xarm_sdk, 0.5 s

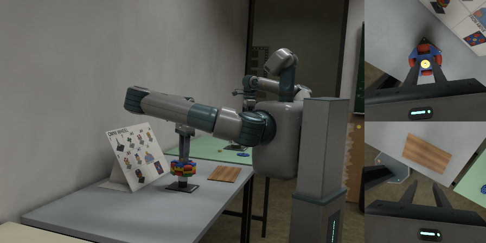R 421 -314 255, 0 0 -100, 66 -75 0, 52. L 490 118 141, -1 0 -100, 91 -40 -1, 38. Base. Camera -627 1360 540, 67 -73 -13, -73 -68 4
right.set_servo_cartesian([420.9, -313.9, 255.2, 179.9, 0.0, 41.3])
right.set_gripper_position(345)
left.set_servo_cartesian([489.9, 117.9, 141.3, -179.7, 0.0, 66.2])
left.set_gripper_position(254)
base.move(0.0, 0.0, 0.0)

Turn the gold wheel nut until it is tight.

right.set_servo_cartesian([420.9, -314.2, 255.0, 179.9, 0.0, 41.3])
left.set_servo_cartesian([489.7, 118.2, 141.5, -179.9, 0.2, 133.3])
base.move(-0.2, 0.1, 0.0)
